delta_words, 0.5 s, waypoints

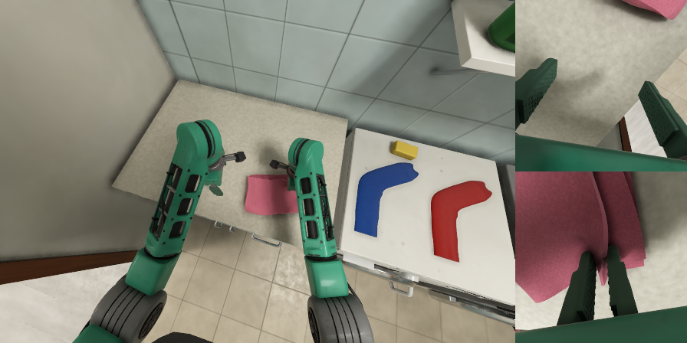R 129 673 201, -1 100 -7, 12 7 99, 14. L -126 572 200, 0 100 0, -3 0 -100, 100. Base. Camera 1546, 0 93 36, 100 0 0

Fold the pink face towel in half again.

R right 1 up 2 away 7 tipaway 0 open 16 L right 0 B500500500
